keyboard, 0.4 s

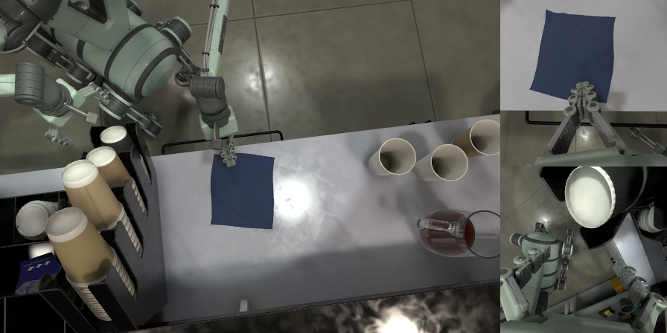R -392 894 246, 0 100 0, -61 0 -79, 116. L -55 1004 171, 16 85 -51, -96 0 -29, 0. Camera 1786, 0 99 15, 100 0 0

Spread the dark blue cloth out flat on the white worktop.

L> a11 r8 s3 q5
